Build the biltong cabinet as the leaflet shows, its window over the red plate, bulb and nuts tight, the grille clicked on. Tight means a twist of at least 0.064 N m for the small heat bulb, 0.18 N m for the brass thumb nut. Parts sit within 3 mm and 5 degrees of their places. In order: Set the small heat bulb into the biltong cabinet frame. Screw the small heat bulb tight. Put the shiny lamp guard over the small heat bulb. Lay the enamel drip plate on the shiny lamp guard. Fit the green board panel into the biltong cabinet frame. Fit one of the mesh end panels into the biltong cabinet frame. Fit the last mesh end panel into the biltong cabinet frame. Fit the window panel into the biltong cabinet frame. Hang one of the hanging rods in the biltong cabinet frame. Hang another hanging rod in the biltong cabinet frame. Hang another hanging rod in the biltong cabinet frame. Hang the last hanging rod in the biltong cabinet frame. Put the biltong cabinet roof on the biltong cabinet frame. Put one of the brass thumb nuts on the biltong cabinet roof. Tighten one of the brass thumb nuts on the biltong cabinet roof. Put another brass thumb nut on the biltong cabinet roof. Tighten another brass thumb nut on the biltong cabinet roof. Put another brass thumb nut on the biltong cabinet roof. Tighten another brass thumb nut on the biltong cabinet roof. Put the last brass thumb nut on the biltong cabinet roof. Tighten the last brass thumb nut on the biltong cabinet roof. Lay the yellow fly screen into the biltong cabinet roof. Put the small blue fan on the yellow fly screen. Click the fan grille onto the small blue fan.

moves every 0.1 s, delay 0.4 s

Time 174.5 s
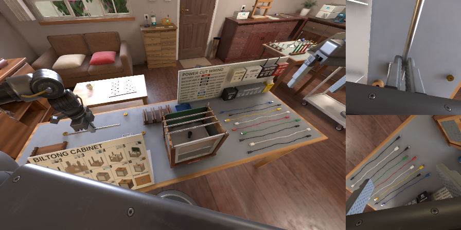C550 R614563324500600500402500521110e623495263 L398636331500600501476499597009e355553292 E512550

L554471494e540464527
L555475491e543470526
L558478489e547472525
L560479487500500499500e552473523
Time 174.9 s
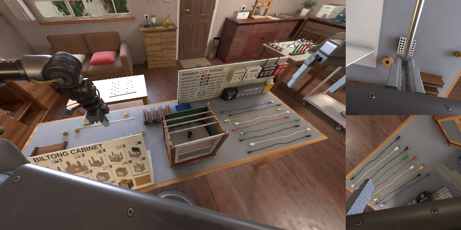C550 R614563324500600500402500521110e623495263 L421623332499600501475499597009e369536308 E512550

L560479487e554475519
L560481487e556477516
L560484487499499499500e558480513
L561488487e560484510
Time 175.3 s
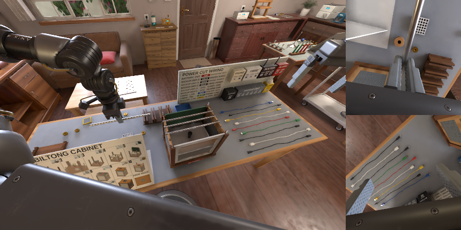C550 R614563324500600500402500521110e623495263 L444612329499600500475499597009e388523320 E512550

L561492489e561489508
L564497491e565495506
L566501493e566500504
L565505492e565504501
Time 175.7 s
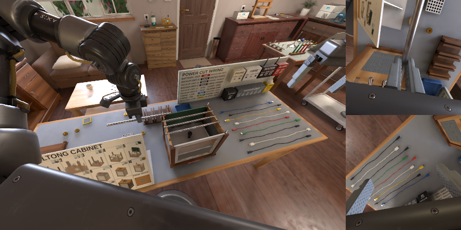C550 R614564324500600500402500521110e623495263 L468604323499600501474499597009e412512326 E512550

L561507491e561506497
L558509492
L556511494
L545512496
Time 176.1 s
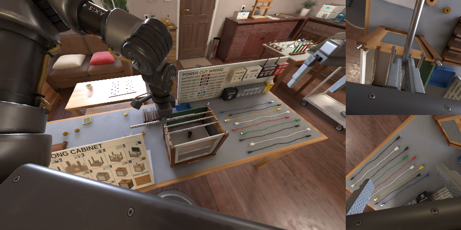C550 R614563324500600500402500521110e623495263 L495602319499600500474500597009e439509329 E512550

L532513498
L515515500
L505517500
L500511500
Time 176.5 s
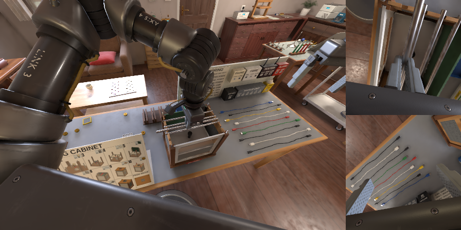C550 R614563324500600500402500521110e623495263 L520606316499600500474500597009e464513327 E512550

L499504500
hold
hold
hold
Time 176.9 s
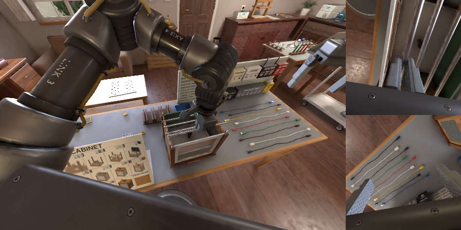C550 R614563324500600500402500521110e623495263 L528611315500600500474500597009e473519326 E512550

hold
L497507500
L495514499
L496515499e501507503
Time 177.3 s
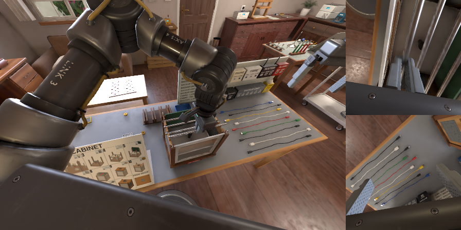C550 R614563324500600500402500521110e623495263 L529613315500600500474500597009e473519327 E512550

L499511499
L500508500
L500507500
L500504500
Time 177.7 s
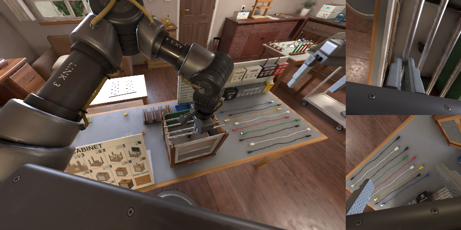C550 R614563324500600500402500521110e623495263 L527617315500600500474500597009e473521328 E512550

hold
hold
L500501500500500500514
L500500500500500500510
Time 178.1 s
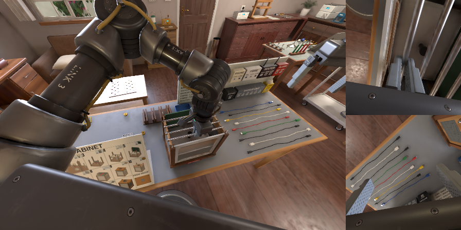C550 R614564324500600500402500521110e623495263 L527621315500600500474500597009e474524328 E512550

hold
hold
L500500500
hold
hold
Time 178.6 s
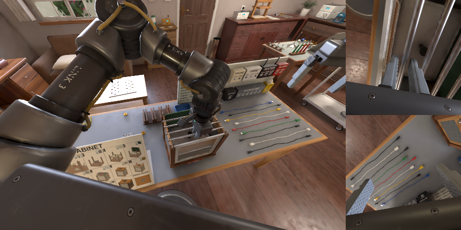C550 R614564324500600500402500521110e623495263 L527621315500600500474500597019e474524328 E512550

L500490500
L499481500
L497478501
L492481502
L481481508
L468479514
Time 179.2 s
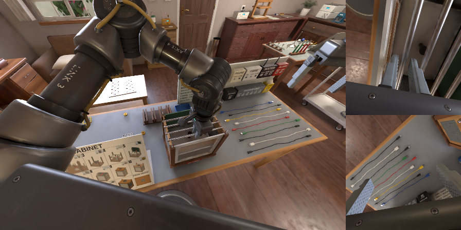C550 R614564324500600500402500521110e623495263 L528618315500600500474500597019e474523328 E512550

L458478517e455481503
L455478517500500500540e452481501
L461482514500500500540e459486500
L471487511500500500540
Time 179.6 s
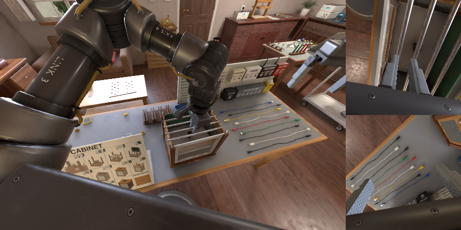C550 R614564324500600500402500521110e623495263 L522610317500600500474500597019e468517328 E512550

L484493507500500501540
L495498503500500501540
L501500500500500501531
hold
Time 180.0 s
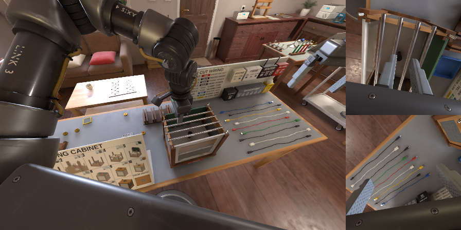C550 R614563324500600500402500521110e623495263 L506602324501600501474500597031e450510329 E512550

L500499500
hold
hold
hold
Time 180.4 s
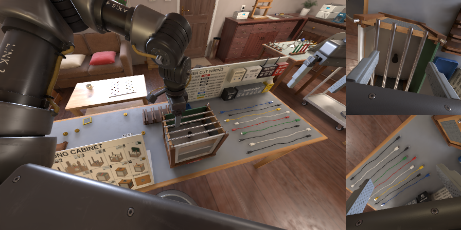C550 R614564324500600500402500521110e623495263 L503601325500600501474499597084e445509329 E512550

hold
B500500503
B500500514
B500500529
R497499501 B500500544
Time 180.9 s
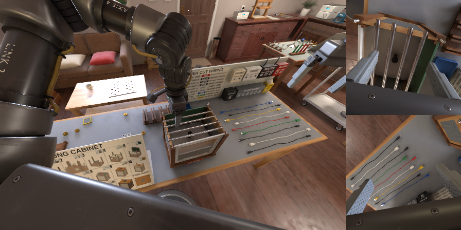C550 R614564324500600500402500521110e623495263 L503601325500600501474499597084e445509329 E512550

R496499502 L497501501 B500500556
B500500566
R498500501 L498500500 B500500572
B500500575
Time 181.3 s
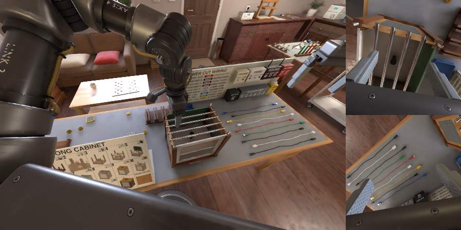C550 R614564324500600500402500521110e622495263 L503601325499600501474499597084e444509329 E512550

L499499499 B500500573
B500500568
B500500559
B500500548
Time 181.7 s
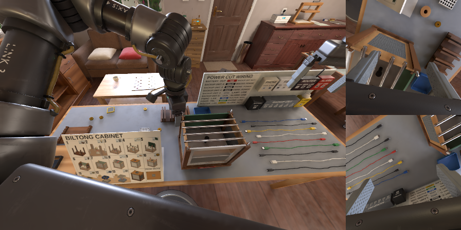C550 R613564324500600500402500521110e623495263 L503601325500600501474499597084e445509328 E512550

L502500499 B500500536
R502500498 B500500520
R503500498 B503500506
R503500498 L502500499 B515500500
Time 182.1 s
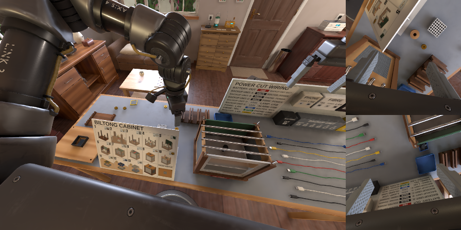C550 R613564324500600500402500521110e623495263 L502601325500600501474499597084e445509328 E512550

L502500500 B531500499
B542500499
B541500500
B531500500
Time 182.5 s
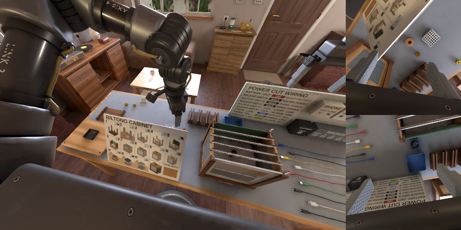C550 R614563324500600500402500521110e623495263 L503601325500600501474499597084e445509329 E512550

B516500500
hold
hold
hold
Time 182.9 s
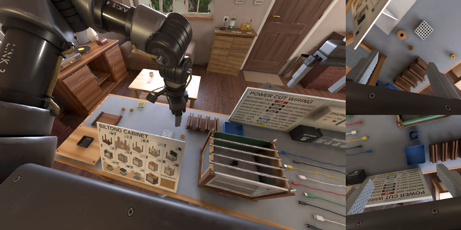C550 R614564324500600500402500521110e623495262 L503601324500600500474500597084e445509327 E512550

hold
hold
hold
hold
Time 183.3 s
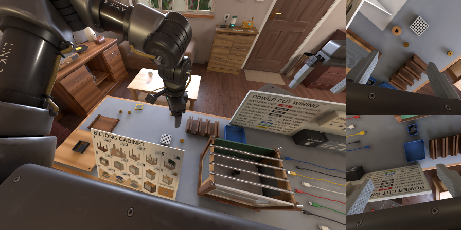C551 R613564322500600500402500521110e623494258 L502601322500600500474500597084e444508325 E512550

hold
hold
hold
R500501502 L491506507500501500500
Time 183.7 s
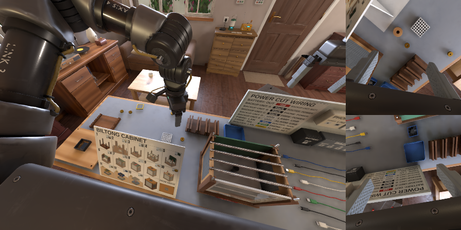C550 R614564324500600500402500521110e623495262 L503601325500600500474500597084e445509328 E512550

L481512516499502500500
L466516523499507500500
L453518526500513500500
L444520527501519500500e451514503
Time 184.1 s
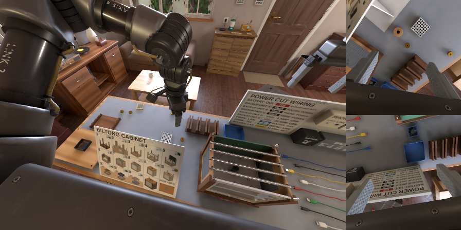C550 R614563324500600501402500521110e623495264 L503600325500600501474499597084e445509330 E512550

L440521526501524500500e449513499
L442520522500527500500e449512495
L444519518500529500500
L444520514500529500500
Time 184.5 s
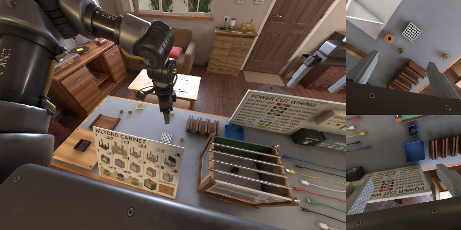C550 R614564324500600500402500521110e623495263 L490606333500600500484500599084e433514331 E512550

L443521511501529501500
L443521507501528501500
L442522503500529500500e452524483
L442521499500528500500e451524478
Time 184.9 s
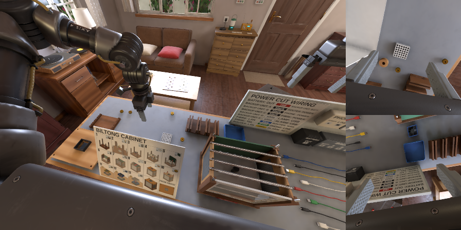C550 R614564324500600500402500521110e623495263 L466615342501600500521500598084e411519330 E512550

L441519495501528500500
L441517491501528501500e451525468
L439517488501529501500
L440518487500528501500
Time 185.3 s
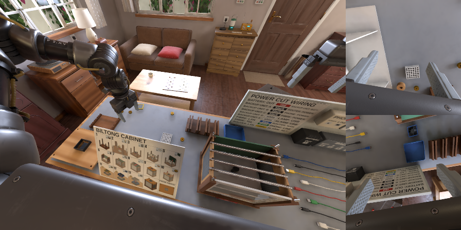C550 R614564324500600500402500521110e623495263 L442624346501600500559500581084e391528324 E512550

L440521485500529500500
L445523483500529500500
L447525480500528501500
L448524480500528501500e474527459
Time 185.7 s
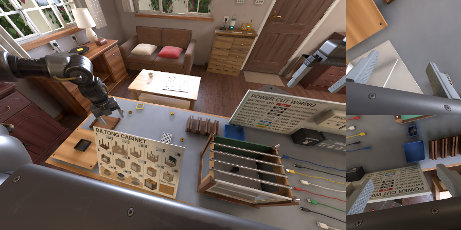C550 R614563324500600500402500521110e623495263 L417632343501600501586499551084e371539311 E512550

L446525480500527501500
L449526481500523500500
L455526482501517500500
L463523484501511500500
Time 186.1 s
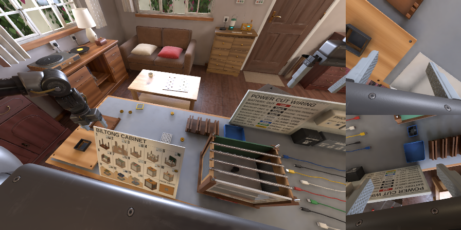C550 R614564324500600500402500521110e623495263 L394641336501600500599499512084e357548294 E512550

L472516489
L485508495500502501500
L495503498
hold
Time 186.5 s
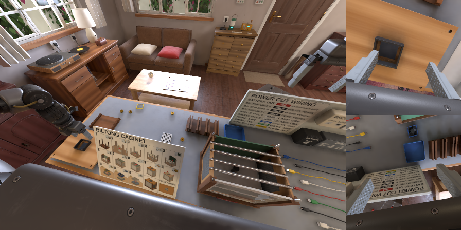C550 R614563324500600500402500521110e623494263 L372652328501600500598499479084e349557278 E512550

hold
L500507499
L500515498500499500500
L500522498
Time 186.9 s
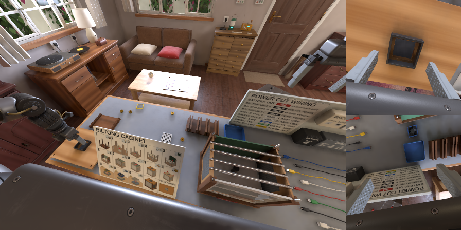C550 R614563324500600500402500521110e623494263 L365656325500600500597500474084e348559274 E512550

L500524499
L500520500
L501514500e503504505
L501507500e502503502
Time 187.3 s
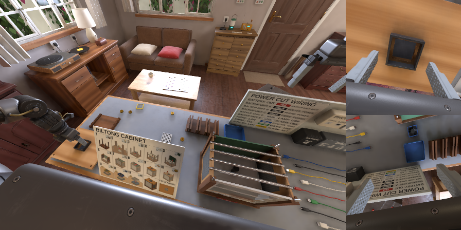C550 R614563324500600500402500521110e623494263 L364659325500600500597500475084e348559275 E512550

Le501502499
L500500500
L500500500500500500469
hold
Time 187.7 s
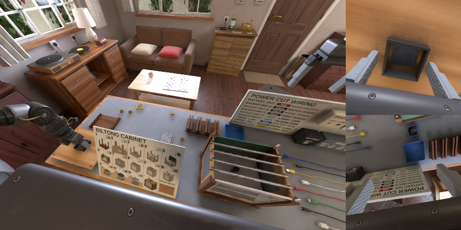C550 R614563324500600500402500521110e623494263 L365668324500600500597500475084e349560279 E512550

hold
hold
hold
hold
